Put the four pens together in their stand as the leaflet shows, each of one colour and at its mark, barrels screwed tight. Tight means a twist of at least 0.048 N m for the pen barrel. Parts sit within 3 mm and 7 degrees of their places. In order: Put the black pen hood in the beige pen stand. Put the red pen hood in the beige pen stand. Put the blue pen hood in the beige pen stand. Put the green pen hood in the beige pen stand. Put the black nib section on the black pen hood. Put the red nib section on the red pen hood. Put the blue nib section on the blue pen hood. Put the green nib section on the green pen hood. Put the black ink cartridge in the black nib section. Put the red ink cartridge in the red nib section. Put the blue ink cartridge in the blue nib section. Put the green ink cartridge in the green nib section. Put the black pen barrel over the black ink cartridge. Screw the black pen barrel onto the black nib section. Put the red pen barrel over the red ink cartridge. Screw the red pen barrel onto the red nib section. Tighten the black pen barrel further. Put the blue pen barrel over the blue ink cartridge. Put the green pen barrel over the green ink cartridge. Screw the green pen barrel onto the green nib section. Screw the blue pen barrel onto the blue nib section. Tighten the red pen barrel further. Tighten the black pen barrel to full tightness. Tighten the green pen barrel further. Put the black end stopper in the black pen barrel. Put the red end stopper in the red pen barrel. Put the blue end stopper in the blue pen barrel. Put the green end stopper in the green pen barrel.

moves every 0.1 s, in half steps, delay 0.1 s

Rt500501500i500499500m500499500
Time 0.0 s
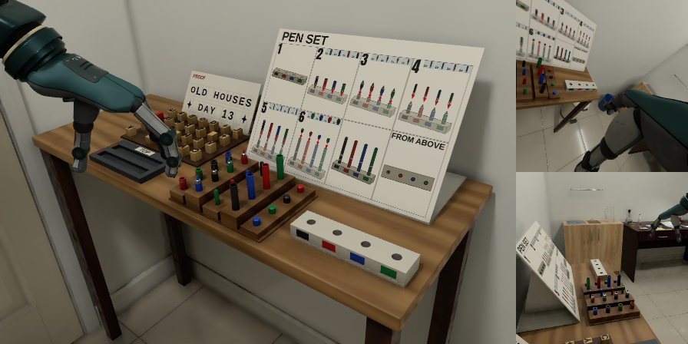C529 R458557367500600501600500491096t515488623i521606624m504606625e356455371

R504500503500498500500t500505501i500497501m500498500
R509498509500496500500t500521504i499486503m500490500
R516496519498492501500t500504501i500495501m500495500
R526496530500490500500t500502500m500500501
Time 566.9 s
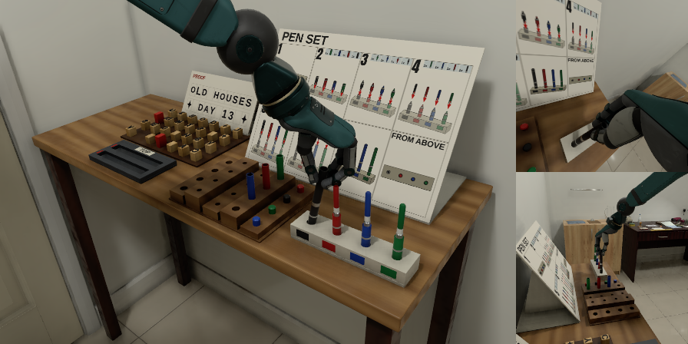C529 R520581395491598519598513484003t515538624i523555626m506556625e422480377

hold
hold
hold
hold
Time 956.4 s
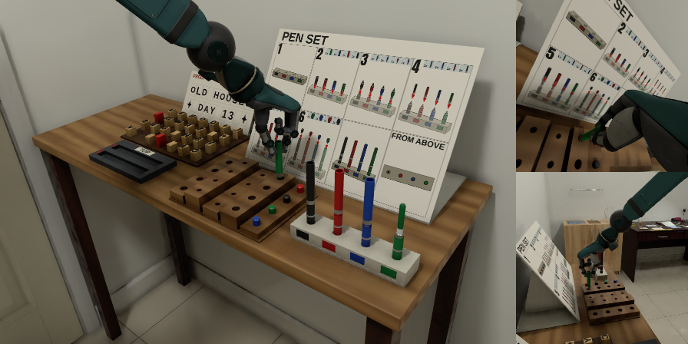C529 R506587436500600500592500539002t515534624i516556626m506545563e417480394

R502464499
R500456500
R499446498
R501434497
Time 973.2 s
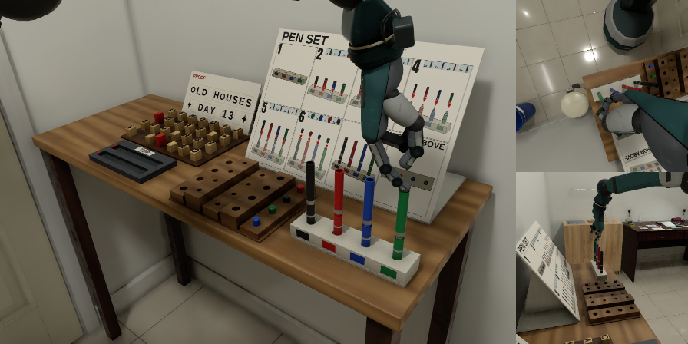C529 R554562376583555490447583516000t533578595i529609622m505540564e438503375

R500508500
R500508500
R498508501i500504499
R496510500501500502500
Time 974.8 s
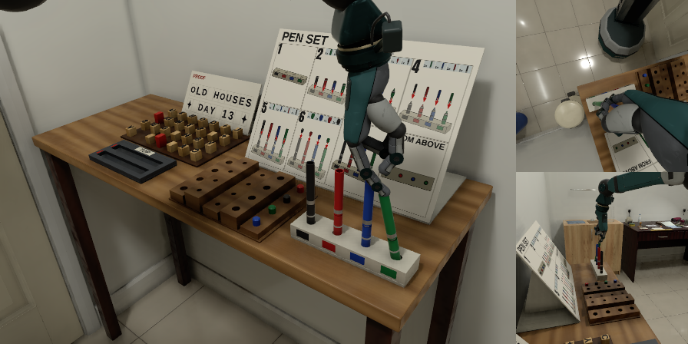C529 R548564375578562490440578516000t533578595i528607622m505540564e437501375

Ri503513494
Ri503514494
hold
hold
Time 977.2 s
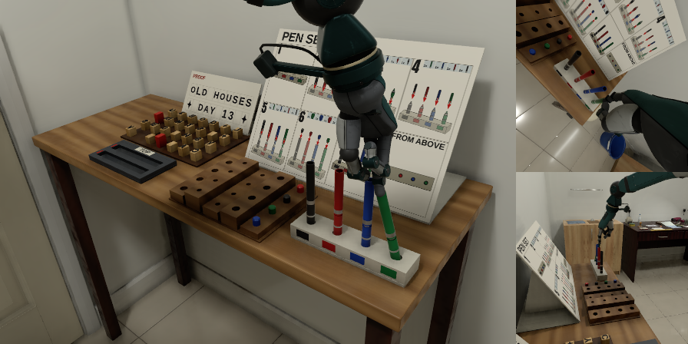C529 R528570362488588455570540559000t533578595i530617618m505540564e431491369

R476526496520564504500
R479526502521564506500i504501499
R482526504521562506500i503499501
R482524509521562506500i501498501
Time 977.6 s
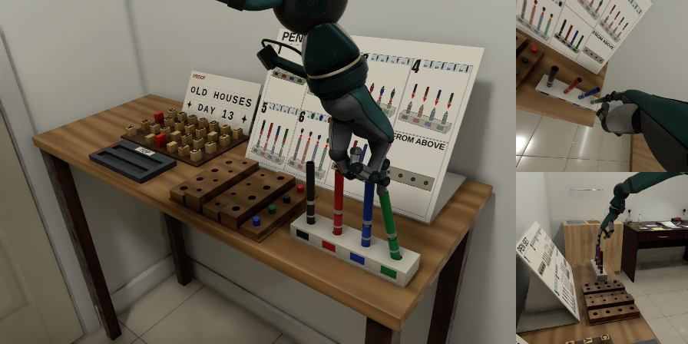C529 R524571366475593475589533531000t533578595i532618617m505540564e429488369

R484524512521562506500i500497502
R487522515521562507500i500496502
R489520519521564507500i499496502
R493520521521564507500i498495503
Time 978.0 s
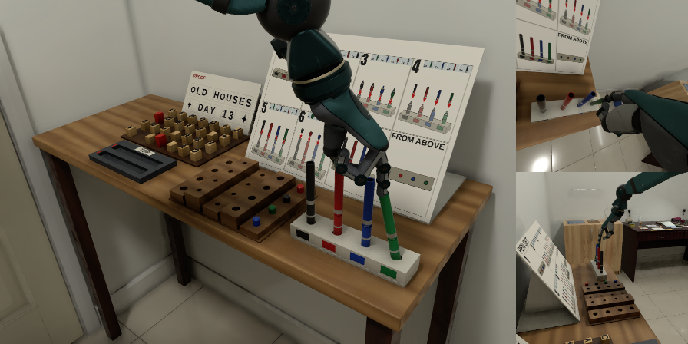C529 R521572372471596503595529495000t533578595i532616619m505540564e426485369

R496518524522564509500i498494503
R501516524522564509500i497494503
R503514525522564509500i497493503
R504514527522564509500
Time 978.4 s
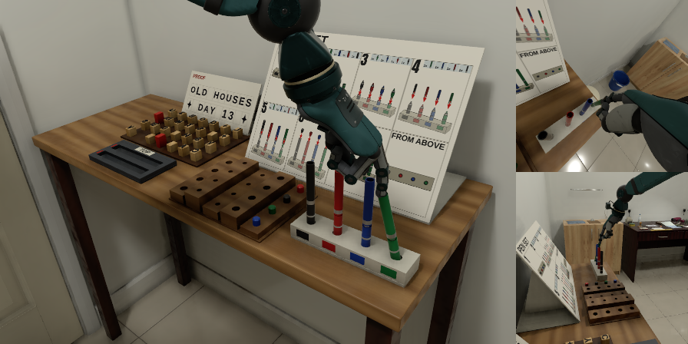C529 R522572378479593531585533459000t533578595i532612621m505540564e425483370

R508514530522564509500i496495502
R510512531522564509500
R512512530522564509500
R514512529522564509500i495498501
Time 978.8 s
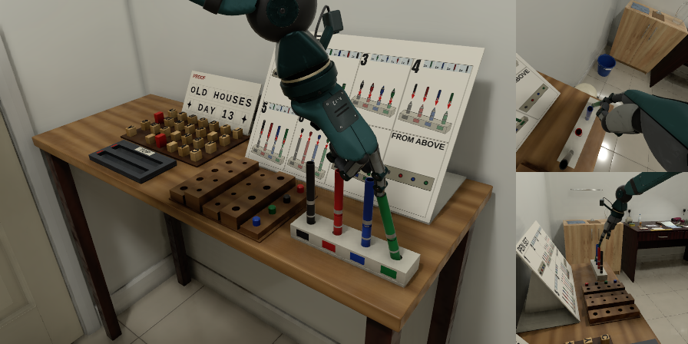C529 R525571383497585552560543432000t533578595i532608622m505540564e424483372

R517510530524566508500
R518510529524566508500i495500500
R519508526522564509500i494500500
R520508523521564507500i494502499
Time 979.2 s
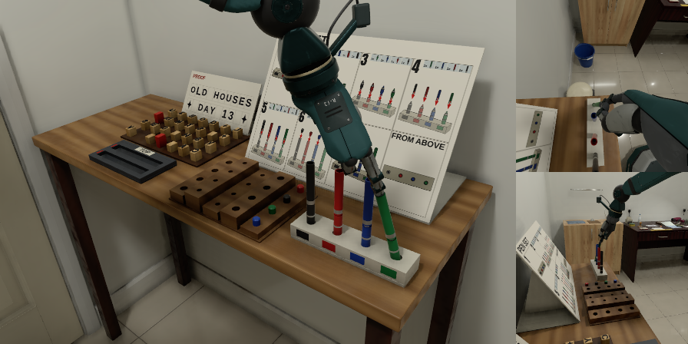C529 R530570386521576561525556421000t533578595i530604623m505540564e425483373

R521508521523566507500i494503499
R522506518522566505500
R523506515522566505500
R523506511522566505500i496506498
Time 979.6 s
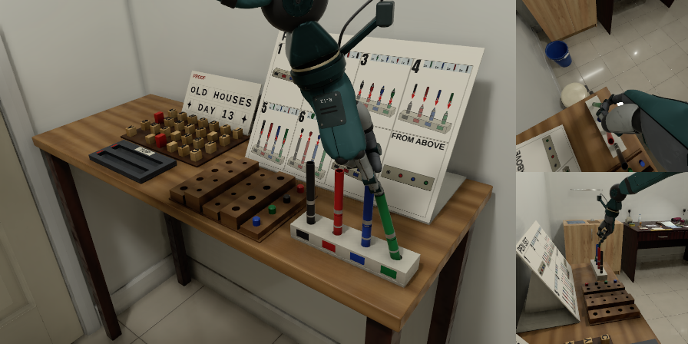C529 R536568386547568557489568428000t533578595i527602624m505540564e427485374

R521506507522566505500
R521506503522566505500i498509497
R520506499521566503500i499511497
R518508496521566503500i499512496
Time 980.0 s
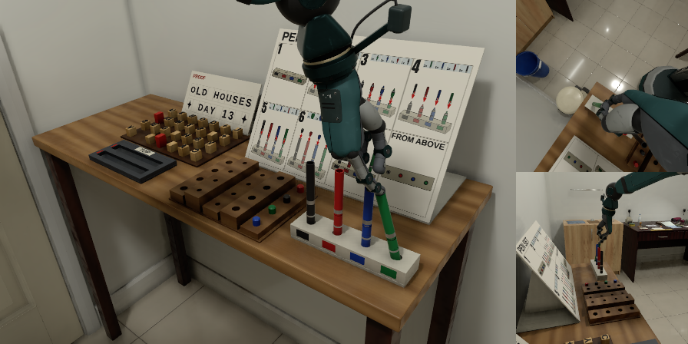C529 R541566384568562539459577451000t533578595i526602624m505540564e429489375

R516508492519562502500i500512496
R512510497512540501500i500514494
Ri501515494
R502512508502504499500i501514495
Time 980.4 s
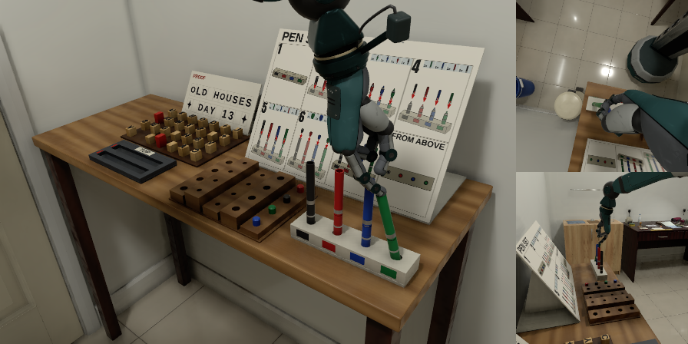C529 R544565381578559520445580476000t533578595i526604623m505540564e432492375

Ri501514495
R501514506i501515494
Ri501515493
Ri501515493
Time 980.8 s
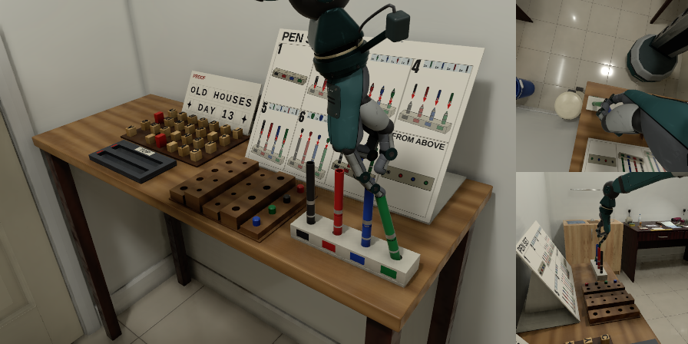C529 R544565381578559520445580476000t533578595i528607623m505540564e432492375

Ri502516493
hold
R507512505i501515493
R516510506
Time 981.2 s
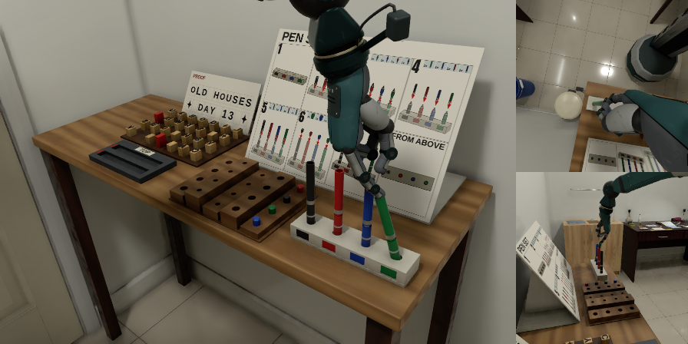C529 R544565381578559520445580476000t533578595i529609622m505540564e432492375

R521508507501502497500i500515493
R521508507500498496500
R521510512496484495500i501511494
R517514516488464495500i501508495
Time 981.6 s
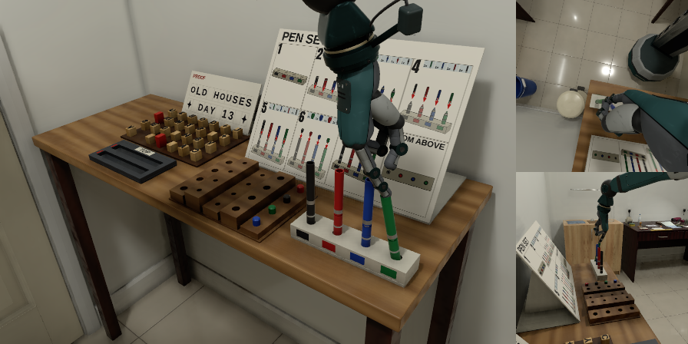C529 R548563381578558521446581475000t533578595i529615620m505540564e434495376

R502516521479438494500
R487520524472416493500i501506496
R476522525469404495500i500507496
R470524521467400496500
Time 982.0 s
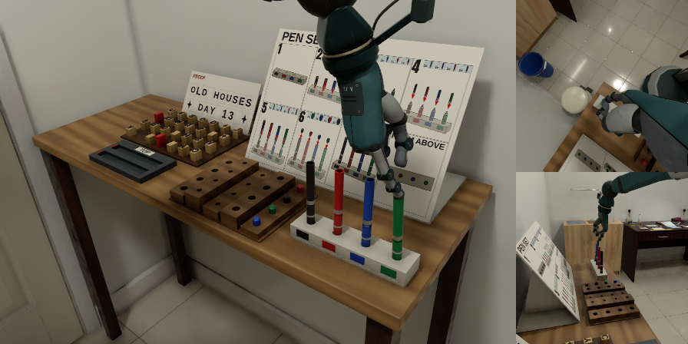C529 R545565385560563549474573437000t533578595i531616618m505540564e432493375

R468524516465398497500
R464524509465398497500i499505498
R465524501464400500500i498503498
R469522495464400500500i498501499
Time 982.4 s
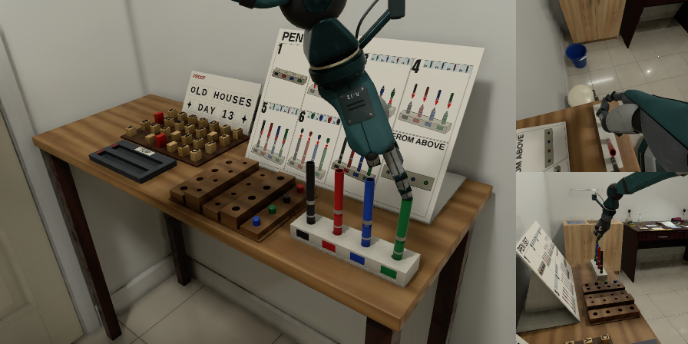C529 R537568385520577561529554421000t533578595i531619617m505540564e430489373

R472520489464400500500i497500500
R476516483463400502500i498498501
R482512477463400502500i498497502
R490510474463398502500i499496502
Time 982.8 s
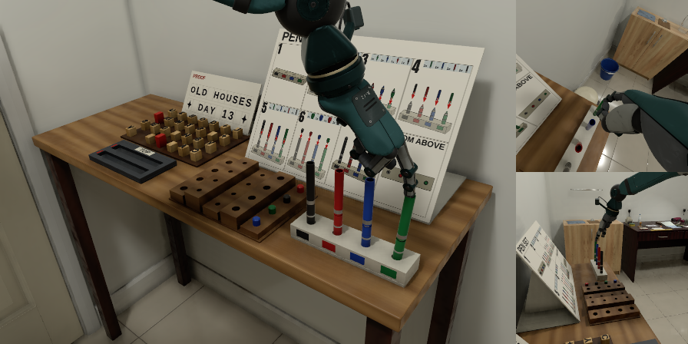C529 R531571381487589543573538443000t533578595i529618617m505540564e429488372

R496506469463398502500i499496502
R500502464464400504500i499496502
R507500463464400504500i499496502
R514500464464398504500i500497502
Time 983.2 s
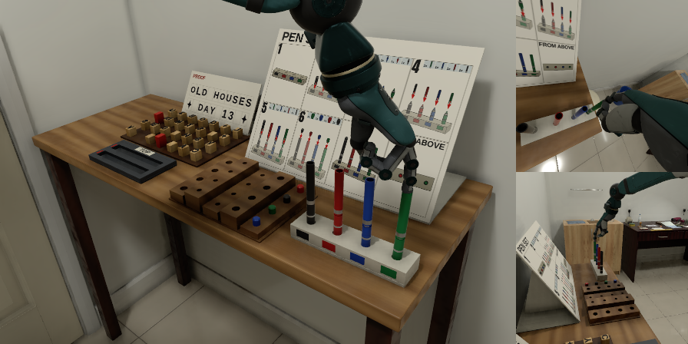C529 R530571372470595502595530497000t533578595i528614619m505540564e431491370

R520498468463398502500i500496502
R524498473463398502500i500495503
R529496477464398504500i500495503
R531496481464398504500i501496502
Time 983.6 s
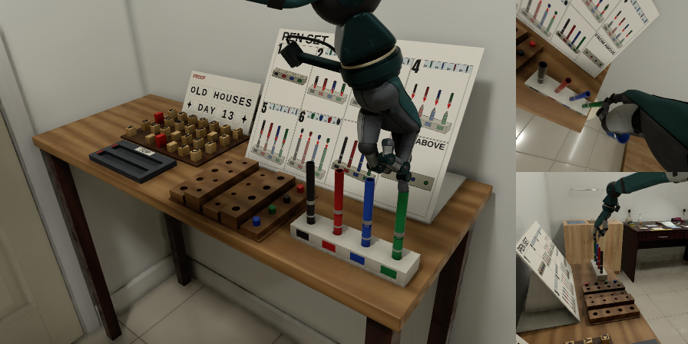C529 R535569365485590460577537553000t533578595i528610622m505540564e435497370

R533496486464398504500i501495501
R533496491466398503500i501494501
R534498497465398501500i501498500
R533500504465398501500
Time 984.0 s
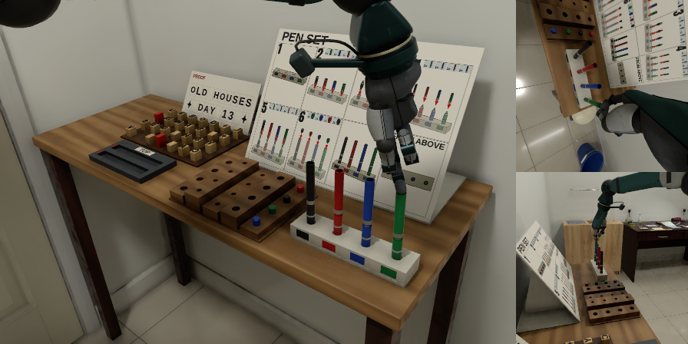C529 R543566363522577440526555580000t533578595i528602624m505540564e439504371

R530500512465398501500i501504499
R527502518465398501500i501505499
R520502523466396499500i502507498
R515504526466400499500i502509497
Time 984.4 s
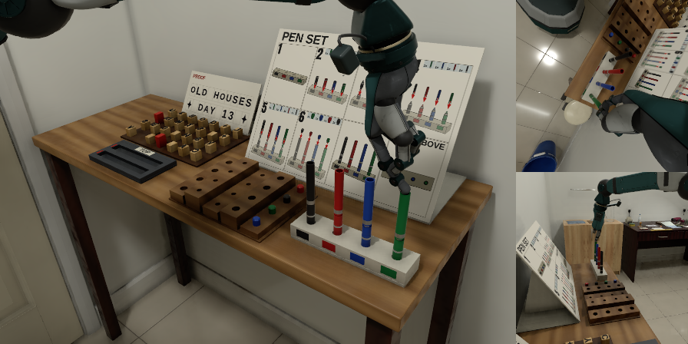C529 R551564369566562458467574558000t533578595i527600625m505540564e440506374

R505506524471412501500i502511496
R499510521477428502500i502511496
R490512512484450503500i502511496
R483516506491472504500i503513495
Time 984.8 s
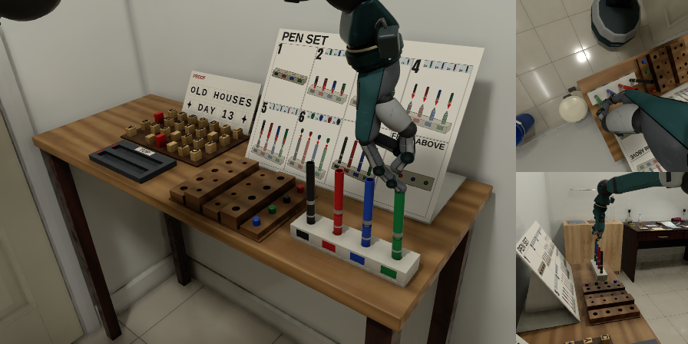C529 R551564375580558484446581523000t533578595i528603624m505540564e438503375

R481518498495488504500i503515495
R482518495i503516494
R491518495
Ri502516493
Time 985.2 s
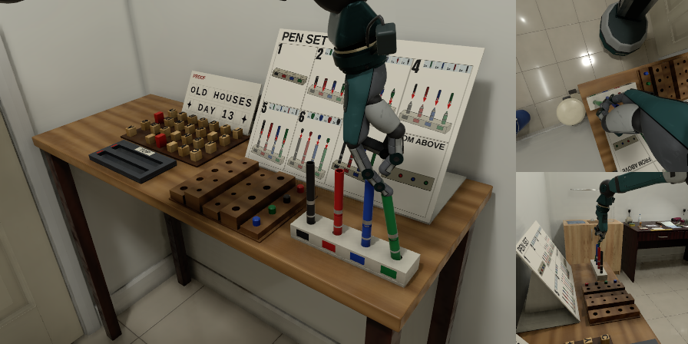C529 R548564375580560489442580517000t533578595i529604623m505540564e436499375

Ri502515494
Ri502516493
R501516497500504500500i502517493
R498516487506526499500i502517492
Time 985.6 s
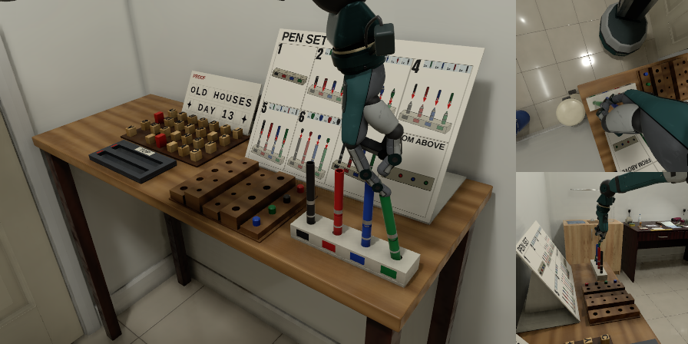C529 R547564375579560489442580517000t533578595i528605623m505540564e436498375

R495516476514548497500i503517492
R490518469517562498500i503517492
R487520469520564499500i504519491
R485522469520566499500
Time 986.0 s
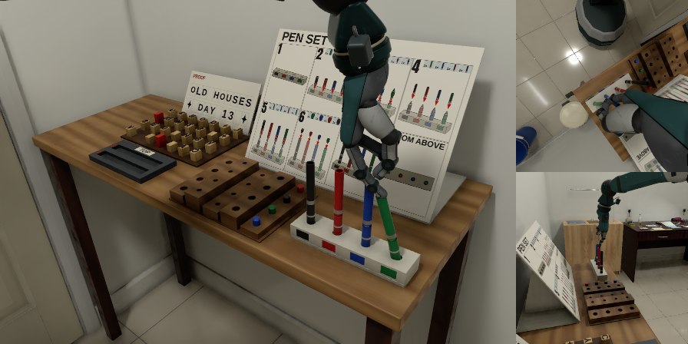C529 R545565370572562469453577543000t533578595i527606622m505540564e435498374

R484522468520566499500i505519491
R484522468520564499500i506519491
R485524469518564500500i507519490
R483526470518564500500
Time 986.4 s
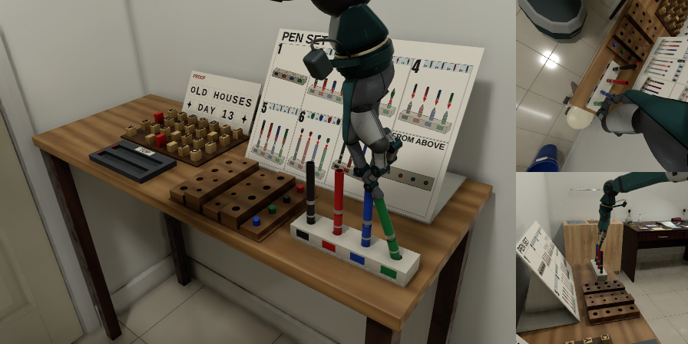C529 R541566364550568447484568572000t533578595i526610621m505540564e435497372

R481526469518564500500i508517491
R477528471518562500500
R476530474518564500500i508514492
R477530476519564502500i509511493
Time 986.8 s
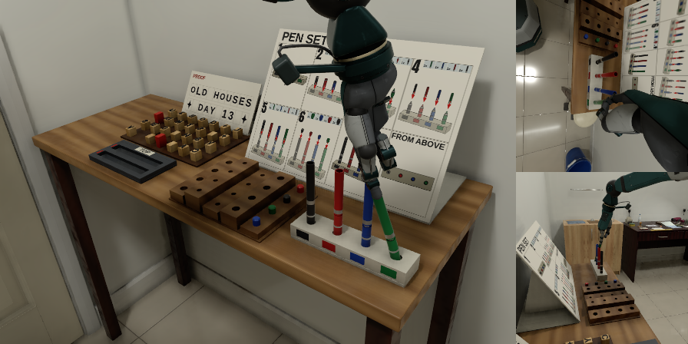C529 R536567361528575440516558580000t533578595i526615620m505540564e434495371

R476532478519562502500i509510493
R477532480519562502500i509508494
R475532481519562502500i509509494
R476532483519562502500i509506497
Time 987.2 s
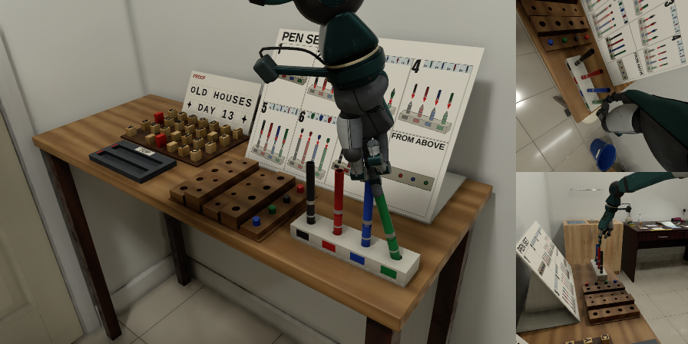C529 R531569362502584445552546572000t533578595i529617618m505540564e432493370

R473532486520562504500i508504498
R475532490520562504500i507503498
R474532493521562506500
R476530496521562506500i506505497
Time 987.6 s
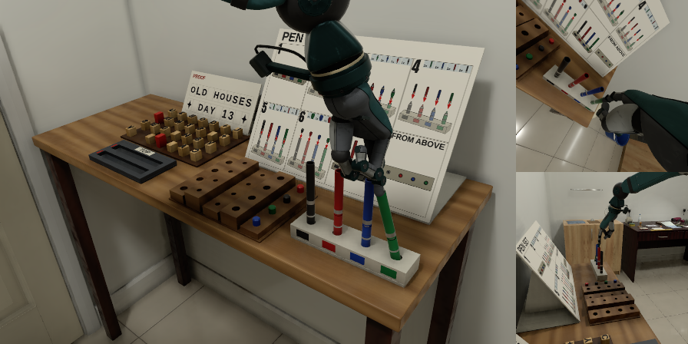C529 R526571364483591463581535548000t533578595i531618618m505540564e429488369

R479528502521562507500i505503498
R481528507521562507500i503501499
R483526511521562507500i502498501
R486526513521562507500i501497502
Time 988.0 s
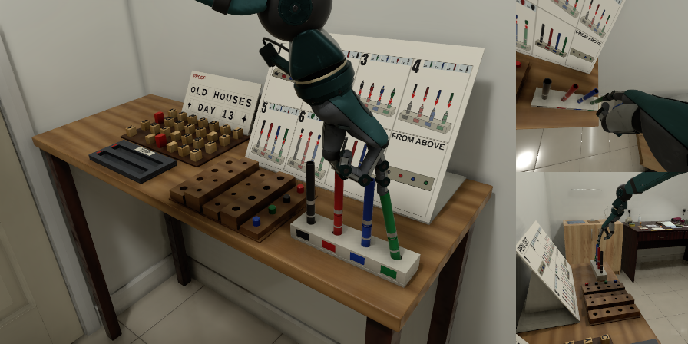C529 R522572369473596489595528513000t533578595i534621615m505540564e426485369

R490524516522562509500i500495503
R494522521522562509500i500494503
R498520523523562511500i497494503
R501518524523562511500i496494503
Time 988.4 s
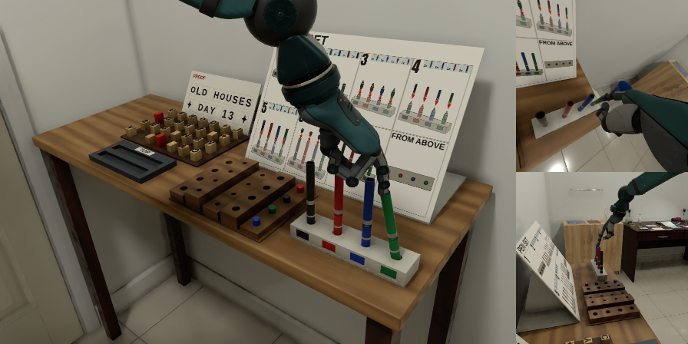C529 R521573376476595521591529471000t533578595i536617617m505540564e424482370

R502518528523564511500i494493504
R505516529523564511500i494493504
R508514530523564511500i493493504
R510514531523564511500i492492504
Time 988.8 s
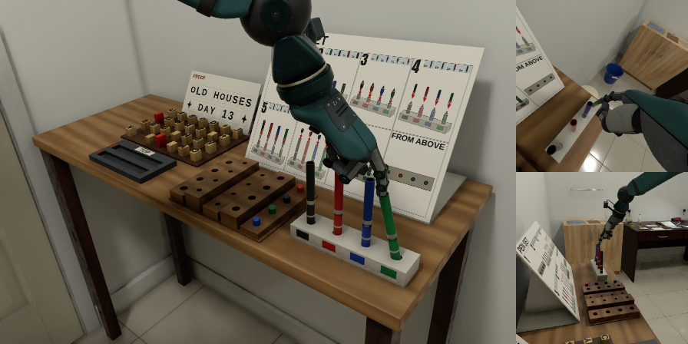C529 R523572381490589545571538441000t533578595i534612620m505540564e424482371

R513514531525564510500i492492504
R514514529523564511500i492494503
R514512529523564511500
R517510530525566510500i494499500
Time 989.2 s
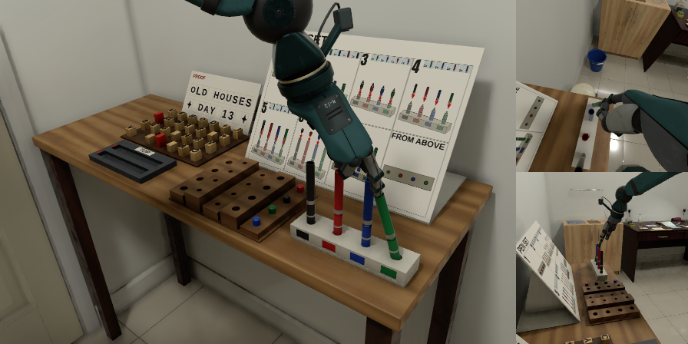C529 R527571384509581558544549425000t533578595i531604624m505540564e424482372

R520510528524566508500i494502499
R520508523524564508500i494503499
R521508521523564507500i494504498
R520508519523566507500i494506498
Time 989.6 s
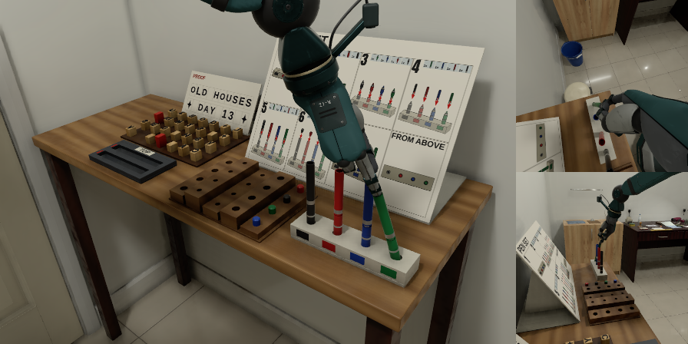C529 R533569387538570560503564423000t533578595i528602624m505540564e426484374

R521508516523566507500
R521508512523566507500i496504499
R521508507522566505500i497508497
R520508504521566503500i497510497
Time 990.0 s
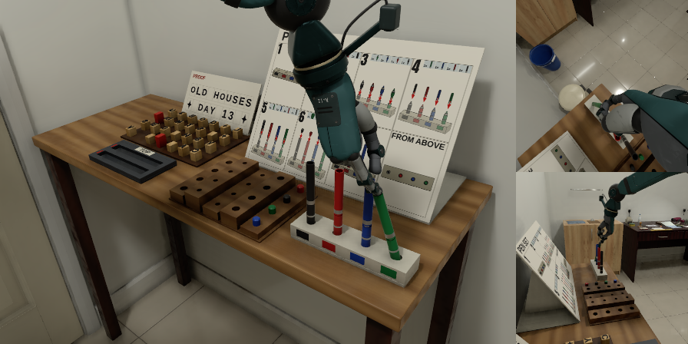C529 R538567386559564549473573438000t533578595i526600624m505540564e427486375

R520508499521566503500
R520508495521566503500i498510497
R516510492520562504500i499513496
R510510497514540502500i500515495
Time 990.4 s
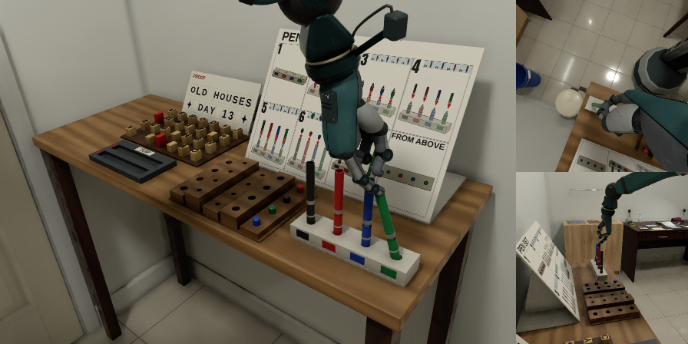C529 R542566382576559527450580467000t533578595i525600624m505540564e430489375

Ri501516494
R502514508502504499500i501517494
Ri501516495
Ri502517494
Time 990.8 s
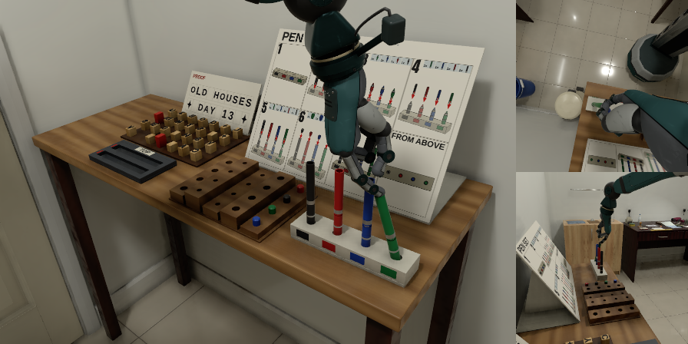C529 R543566381579558520446581476000t533578595i526603623m505540564e431491375

Ri502517493
hold
Ri502518492
R501516506i502519492
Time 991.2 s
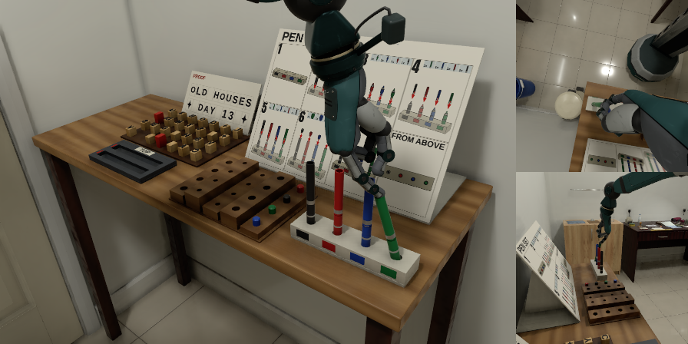C529 R543565381579558520446581476000t533578595i528605623m505540564e431491375

R508512507i501519491
R516510506
R521510506i500519489
R521510507501500497500
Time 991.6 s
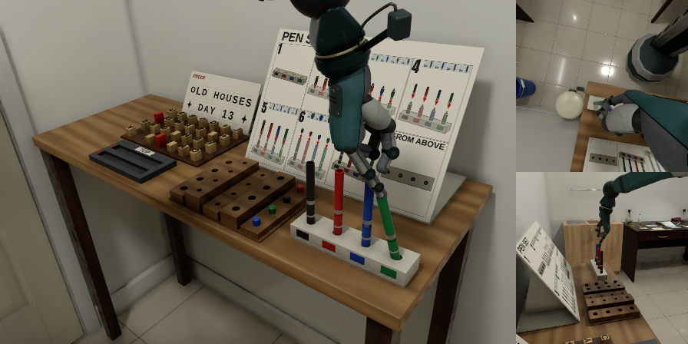C529 R545564381579559520446581476000t533578595i529610622m505540564e432492375

R520510510498492496500
R520512513494480496500i501513491
R511516517487458495500i502513491
R501518520479438494500i502511492
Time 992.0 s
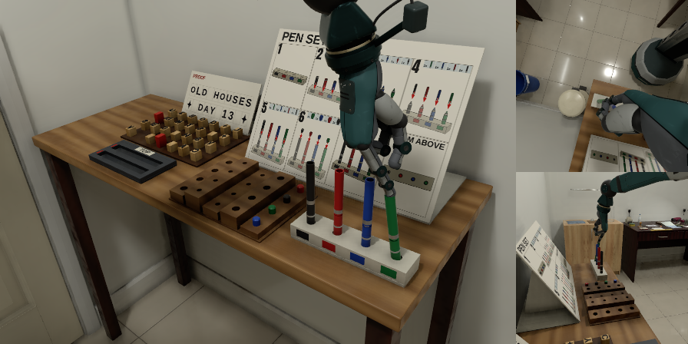C529 R548563382577558526449580469000t533578595i528615620m505540564e434495375

R487522524473420495500i502511491
R478526524470408497500i501509492
R471528518467402496500i501510492
R469528515467402496500i499508493
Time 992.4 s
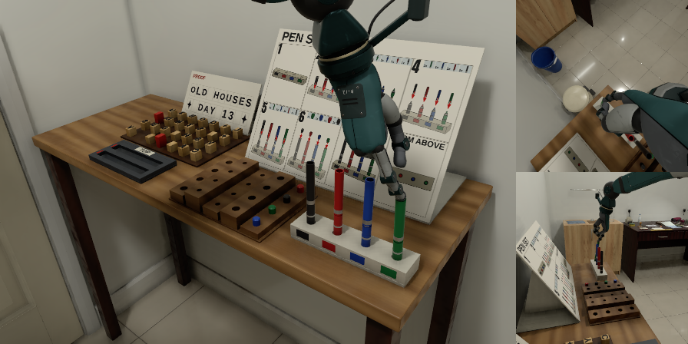C529 R544565385554565553481571432000t533578595i531618616m505540564e432493375

R468526511466404499500i498505496
R467522505466404499500i498501498
R470520497466404499500i497501500
R472518489465402501500i498499502
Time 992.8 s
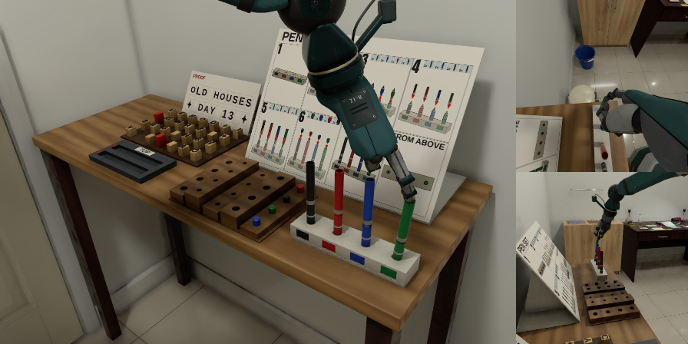C529 R536569385515579560535552422000t533578595i531621612m505540564e430489373

R477514485465402501500i498498503
R481512480465402501500i499497503
R488510475465402501500i499497503
R492510470466402503500i499497503
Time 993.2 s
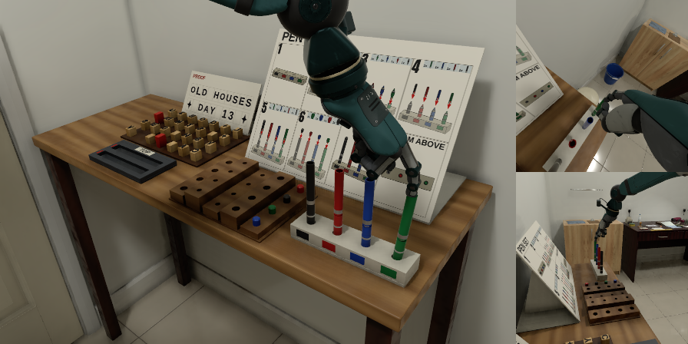C529 R530572378479593531585533459000t533578595i529619616m505540564e430489371

R499506467464404504500i499496503
R506504466464402504500
R511502468464402504500i500496503
R516500468464402504500i500496502
